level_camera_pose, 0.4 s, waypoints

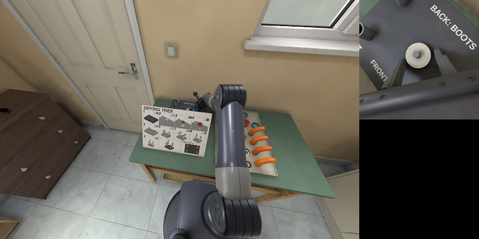R 87 695 663, -43 83 35, 63 0 77, 60. Base. Head 10 51. Camera 769, 0 77 63, 100 0 0
R522674416457583535563500577060 B500500500 E500500

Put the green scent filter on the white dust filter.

R523667415457584535563500578060
